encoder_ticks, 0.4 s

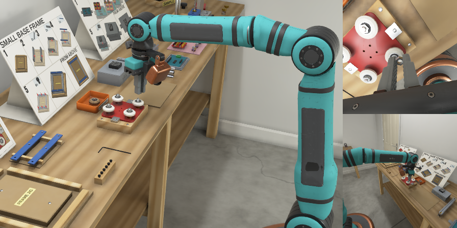R joints 1 4 95 0 80 -160, 701 -14 99, 0 -1 -100, -36 -93 0, 12. Camera -23 1576 944, 31 -82 -47, -92 -39 7
2061,2096,3131,2045,2962,227,12

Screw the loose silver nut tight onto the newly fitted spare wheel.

2049,2096,3138,2052,2958,220,0
